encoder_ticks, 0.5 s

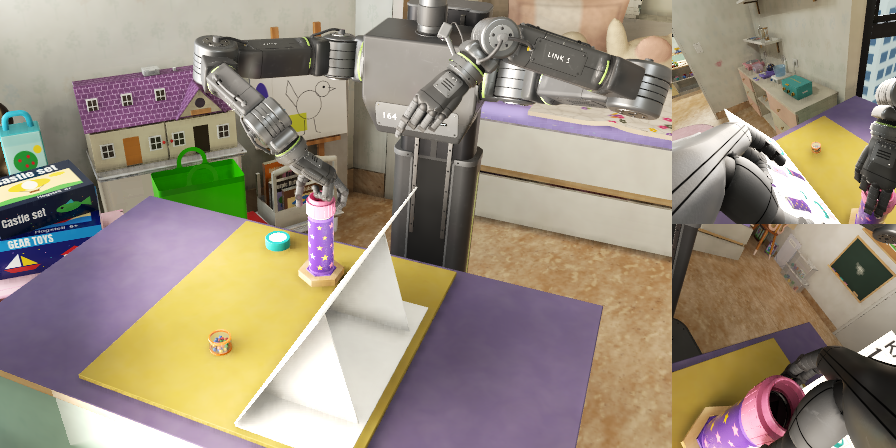R joints 100 44 -102 100 128 -64 -63, 456 -94 185, 1 -2 -100, -34 94 -2, 67, tips 13 -1 105, 20 79 105, 5 79 105, -8 34 55, -18 33 50. L joints 111 55 -80 117 97 -65 67, 465 86 386, -11 -49 -87, -98 20 1, 38, tips 12 -5 104, 13 -74 105, 5 -37 62, -9 -34 55, -19 -33 49. Torso joints 699. Base. Camera 1560 408 868, -79 -33 -52, -39 92 0
3181,2543,890,3191,3500,1315,1328,67,13,-1,105,20,79,105,5,79,105,-8,34,55,-18,33,50,3311,2669,1135,3376,3151,1308,2808,38,12,-5,104,13,-74,105,5,-37,62,-9,-34,55,-19,-33,49,699,0,0,2048

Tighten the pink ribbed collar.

3192,2455,863,3080,3591,1160,1057,67,13,-1,105,20,79,105,5,78,105,-8,34,55,-17,33,50,3311,2669,1136,3376,3152,1308,2808,38,13,-4,105,13,-74,105,5,-37,62,-9,-34,56,-18,-33,49,698,0,0,2048
